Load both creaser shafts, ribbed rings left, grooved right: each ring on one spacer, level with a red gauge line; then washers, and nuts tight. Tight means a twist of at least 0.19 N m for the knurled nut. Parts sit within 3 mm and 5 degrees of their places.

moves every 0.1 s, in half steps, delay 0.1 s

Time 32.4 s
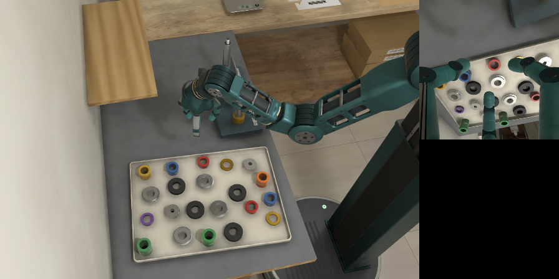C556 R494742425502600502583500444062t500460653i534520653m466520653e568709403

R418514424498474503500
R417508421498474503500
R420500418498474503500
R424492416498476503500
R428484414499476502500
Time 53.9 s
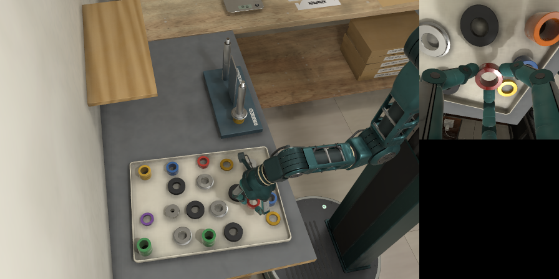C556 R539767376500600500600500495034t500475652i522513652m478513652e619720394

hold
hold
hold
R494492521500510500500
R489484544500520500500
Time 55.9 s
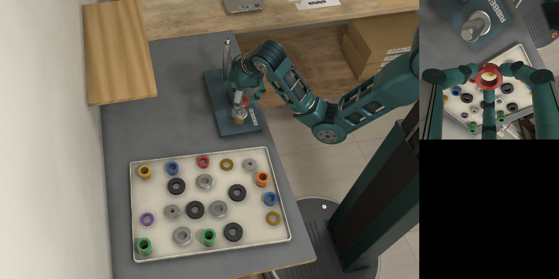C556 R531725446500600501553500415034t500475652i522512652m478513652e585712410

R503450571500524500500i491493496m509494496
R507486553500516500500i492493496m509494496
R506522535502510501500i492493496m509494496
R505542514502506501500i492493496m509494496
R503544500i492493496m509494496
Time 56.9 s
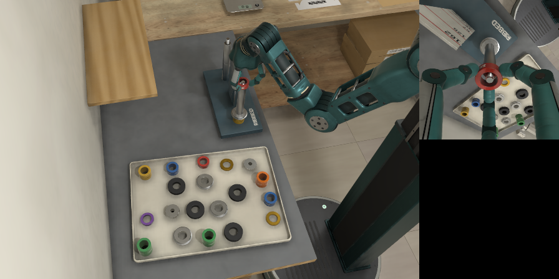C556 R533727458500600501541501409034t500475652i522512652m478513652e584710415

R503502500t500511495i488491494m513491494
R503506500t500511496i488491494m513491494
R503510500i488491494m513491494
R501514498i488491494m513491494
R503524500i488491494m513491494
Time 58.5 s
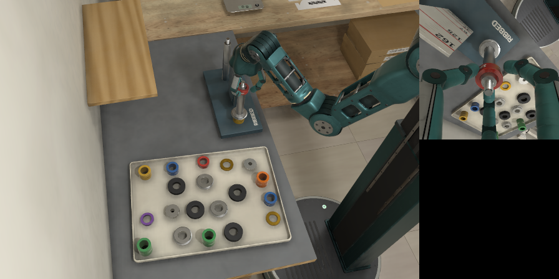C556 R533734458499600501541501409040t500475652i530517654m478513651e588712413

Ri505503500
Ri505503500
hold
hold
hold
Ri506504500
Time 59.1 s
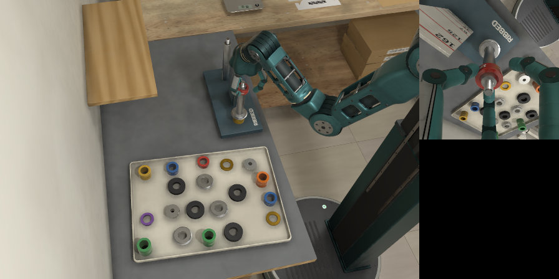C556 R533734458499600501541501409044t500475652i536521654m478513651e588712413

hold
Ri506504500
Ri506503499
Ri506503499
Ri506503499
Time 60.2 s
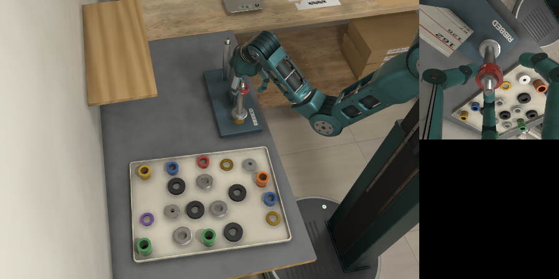C556 R533735458496600501540502408054t500475652i549528653m478513651e591714412

R508528499504506531500
R508532499506508532500
R507532498506508532500
R508532499506506532500
R508532499506506532500
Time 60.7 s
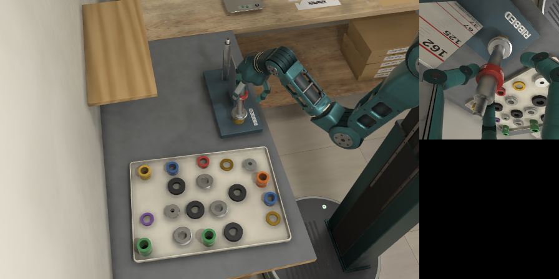C556 R532742458469595506532516407054t500476652i550529653m479512651e607719403

R507538501506506532500
R507546501507506531500
R506562499506504522500
R506572499503502512500
R506562499501500506500
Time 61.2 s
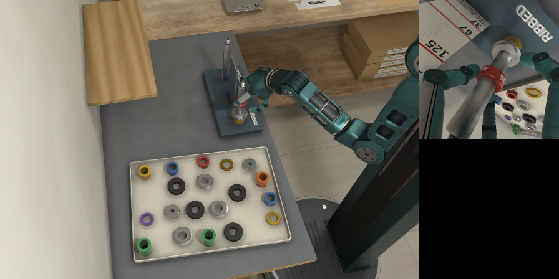C556 R532755458447584511523527407053t500477651i550529653m479512651e619720394

R506544499
R506524499
hold
hold
hold
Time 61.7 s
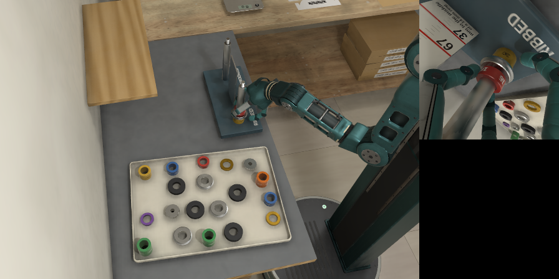C556 R532762458446583512523528407053t500477651i550529653m479512651e619720394

R506500499t500504498m507496497
R506494499t500499500m501500500
R506472499i501501500m499500500
R507446501t500499500i502501500m499501500
R524428498500502500500t500499500i503502500m499501500
R542420495t500498500i503502500m499501499
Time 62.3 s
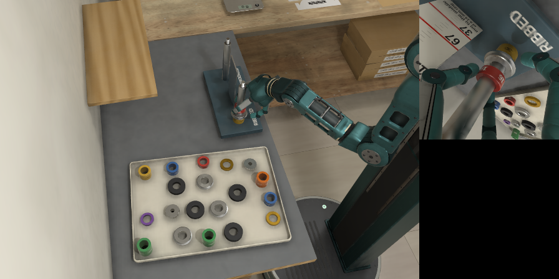C556 R533755458446583512523528407059t500474652i551529653m475514652e620720393

R549426490498500499500t500487500i507504500m490506499
R541442486498496496500t500480500i508505499m484509500
R515468487499490489500i505503500
R485492486497484480500i501501500
R457512487498480473500t500497500i498499500
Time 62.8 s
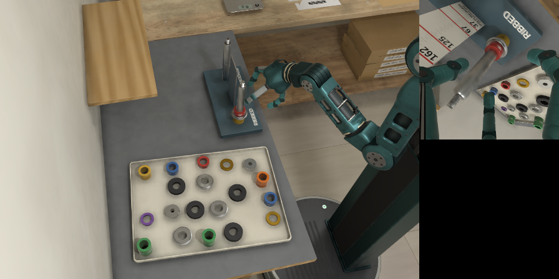C556 R543740455449585510526526407086t500456652i559534652m463521652e622720391

R438522485498478470500i497498500
R428524479499478469500i496498500
R422520470499476472500i496498500
R420518456501472473500i496497500
R419516448501470476500i496497500
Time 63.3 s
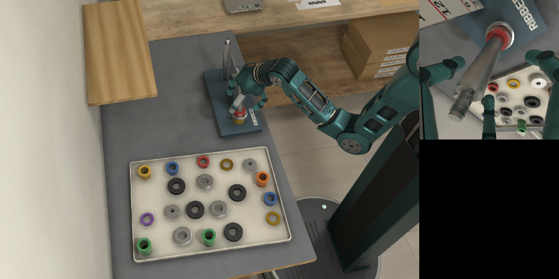C556 R525746449474597500552514416087t500453652i554531652m460523652e600717404

R419512438503468480500i496497500
R421510429503468482500i496497500
R427512421503468487500i496497500
R432514415503468490500i496497500
R437514411503466492500i496498500
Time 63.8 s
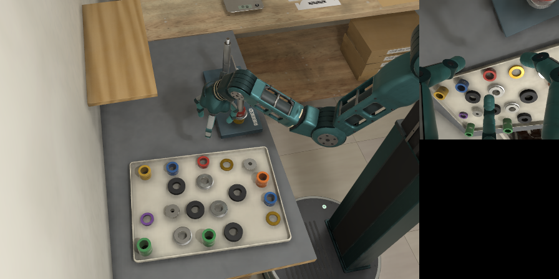C556 R505750430493600498576505435082t500453652i548528652m460523652e583712403

R443514408503466492500i496498500
R449514402502468494500i496497500
R456516400502468497500i495497500
R463516398501468498500
R468518397501468498500
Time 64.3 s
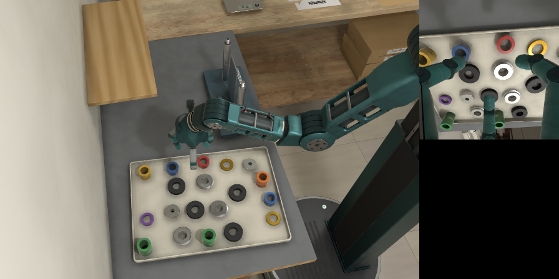C556 R491754404499600501592501462077t500453652i542524652m460523652e572707394

R474518394501468498500
R479520393500470500500
R488522392497470500500
R493522391497470500500
R499522393499472502500
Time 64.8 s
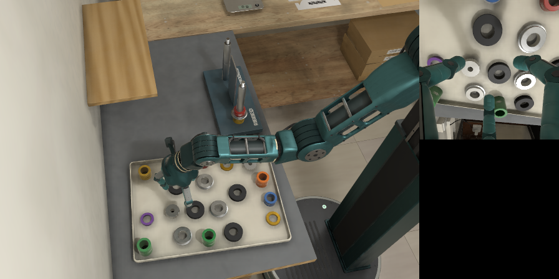C556 R486760376501600501599499490076t500453652i541523652m460523652e568702384

R503522398499472502500
R508518418497478500500
R508512441497484500500
R504506468
hold
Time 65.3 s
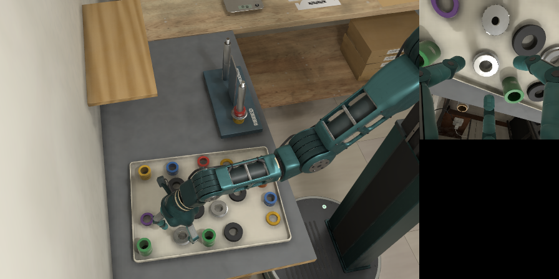C556 R487764354500600501599500510076t500453652i541523652m460523652e566700376

hold
hold
R500516500t500505500i496498500m504498500
R500534500500498500500
R500542500i496498500
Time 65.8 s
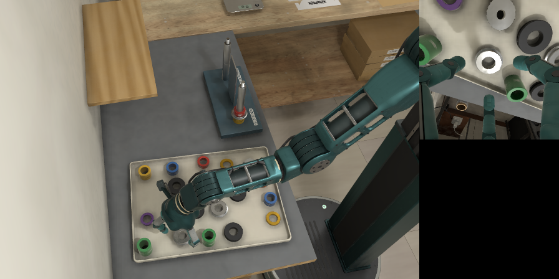C556 R487767353500600500599500510072t500456652i539523652m462522652e566700376

R500542500t500500501i499499500m501500500
R500540500t500504500i495497499m505497500
R500532500t500502500i498499500m501499500
R500518500t500503500i497498500m503499500
Rt500501500i500500501m500500501
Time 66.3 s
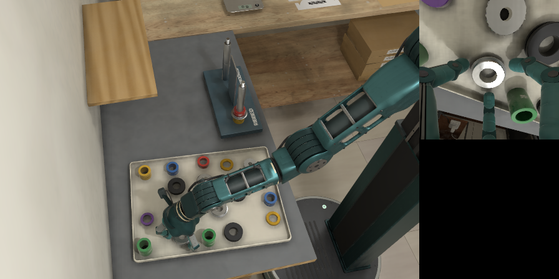C556 R487777353500600500599500511063t500460652i535520652m466520652e563697375

Rt500500501
R500500500t500499500
hold
Rt500504500i497498500m503498500
Rt500510500i492495500m508495500
R500502500t500502500i497498499m503498499
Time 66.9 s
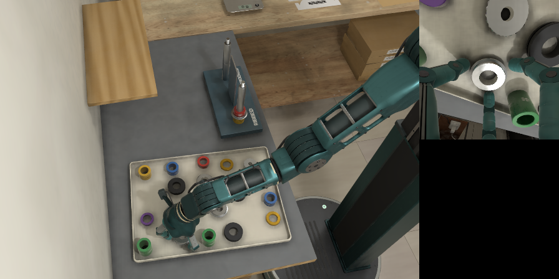C556 R487777353500600500599500511059t500462653i533519653m467519653e563697375

Rt500504499i493496498m507496498
Rt500507497i490494496m510494496
Rt500509497i489494496m511494496
hold
Rt500507498i490494497
hold
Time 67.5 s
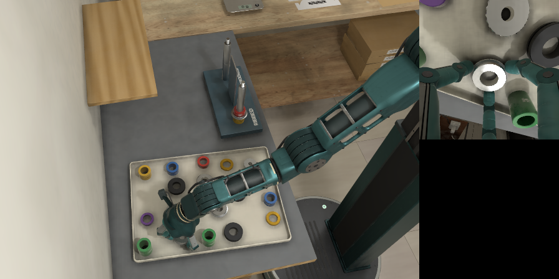C556 R487777353500600500599500511051t500466652i529517652m471517652e563697375

hold
R500498500
R499488502
R499474502
R498456499
R500444500
R502448501
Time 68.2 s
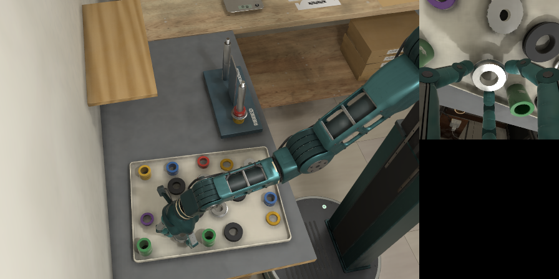C556 R486769353500600500599500511051t500466652i529517652m471517652e566699376

R500460500
R500478500
hold
hold
hold
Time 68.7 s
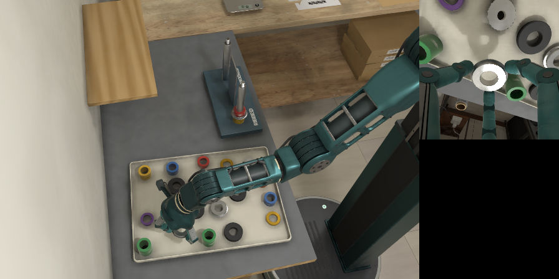C556 R487764353500600500599500511051t500466652i529517652m471517652e566700377

R506494525500506500500
R511488551500514500500
R516482578500520500500
R521476594502522501500
R527472599503524500500
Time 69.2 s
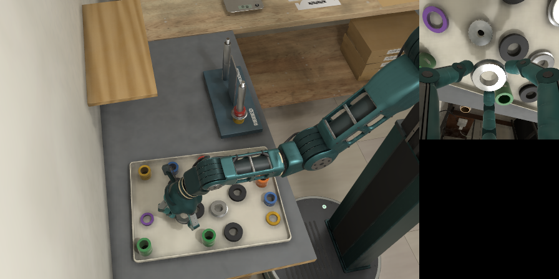C556 R490760368499600500600501498051t500466652i529517652m471517652e572705383

R531470597501526498500
R532466596501526498500
R532464596503526500500
R533462594503528500500i491493497m509493497
R537462592501528498500
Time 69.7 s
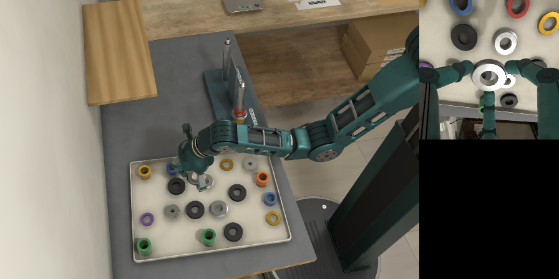C556 R498751394499600501596501474051t500466652i529517652m471517652e579711392

R541460590501528498500i491493497m509493497
R541456587501528498500i491493497m509493497
R542456586501530498500i491493497m509493497
R542456586501530498500i491493497m509493497
R545456585501532498500i491493497m509493497
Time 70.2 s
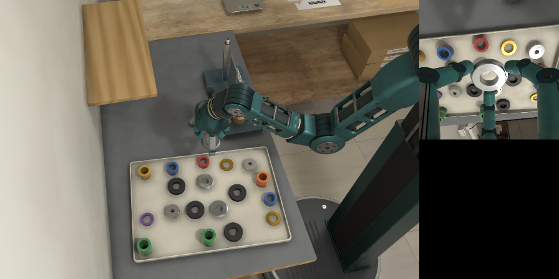C556 R510740418500600501586501449051t500466652i529517652m471517652e583712399

R544454587501532498500i491493497m509493497
R544450587500532500500i491493497m509493497
R544448584500532500500i491493497m509493497
R545448583500532500500i491493497m509493497
R546450581500532500500i491493497m509493497
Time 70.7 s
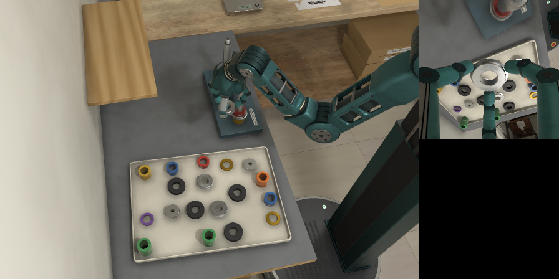C556 R522727440500600501567501426051t500466652i529517652m471517652e582711408

R547454577500534500500i491493497m509493497
R545464570500532500500i491493497m509493497
R537488557500524500500i491493497m508493497
R526514538500516500500i491493497m508493497
R514534518501508498500i492493497m508493497
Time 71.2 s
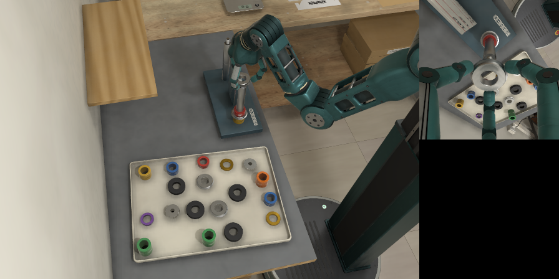C556 R532722457499600500546500411051t500466652i529517652m471517652e582709416

R505540504i492492497m508492497
R500528497i492492497m508492497
R500508497500500500500i492492497m508492497
Ri492492497m508492497
Rt500508498i492492497m508492497
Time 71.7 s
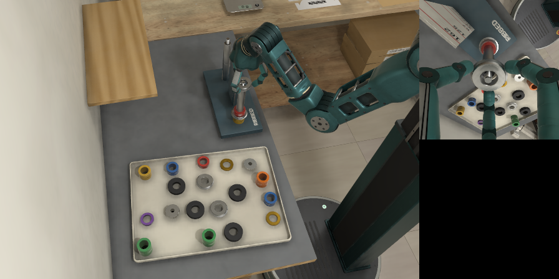C556 R533728458500600500545500411051t500466652i529517652m471517652e585711415

R500500500t500509497i489491496m510491496
R498502499t500514496i484488494m516488494
R497504500t500514495i484487493m516487493
R497508500i484487493m516487493
R500512500t500514495i484487493m516487493
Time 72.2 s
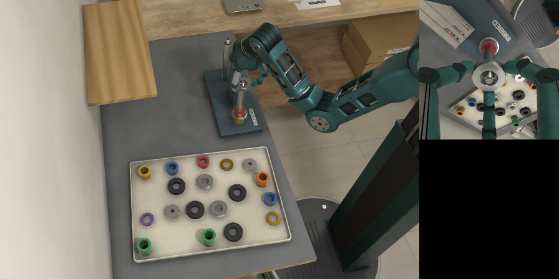C556 R532729458500600500545500411050t500466652i529517652m471517652e585711414

R503522500i484487493m516487493
R504530501i484487493m516487493
R504522501i484487493m516487493
Ri484487493m516487493
Ri484487493m516487493
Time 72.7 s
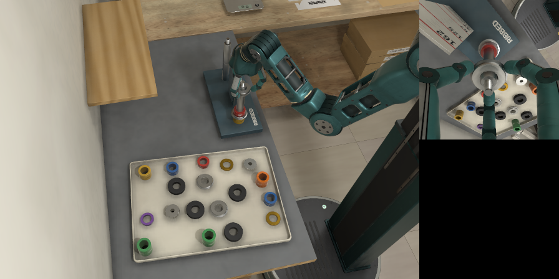C556 R533734458500600500546500411050t500466652i529516652m471517652e588712413

Ri484487493m516487493
Ri504502500
Ri509505502
Ri510506502
Ri510506501
Ri509505501
Ri508505500
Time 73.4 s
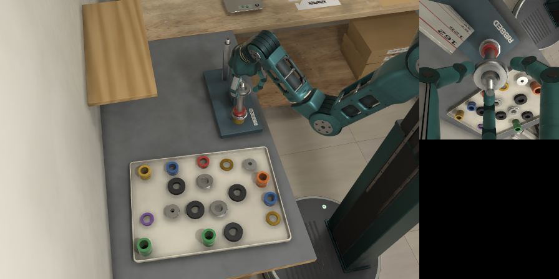C556 R532734458500600500546500411057t500468651i540523654m472516652e588712413

Ri508504499
hold
hold
hold
R506506499501506508500t500510497i505503499m514492495
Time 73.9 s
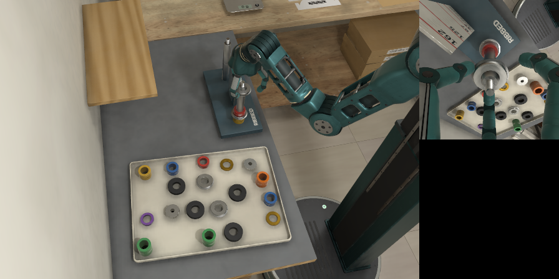C556 R532734458500600500546500411063t500468651i548528653m472516652e588712413

R506514499501512516500
R508522499503516522500
R508526499505518526500
R510528500505520529500
R510528500505520529500
